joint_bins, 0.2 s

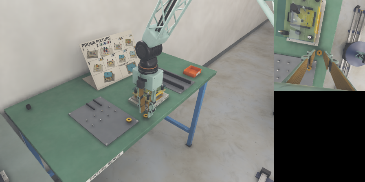R joints 5 43 109 0 28 -98, 762 -67 49, 0 0 -100, -100 -6 0, 40. Torso joints 155. Base. Camera 277 534 710, 55 -60 -57, -73 -68 1

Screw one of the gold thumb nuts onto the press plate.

128 132 128 128 124 128 57 128 128 128 128
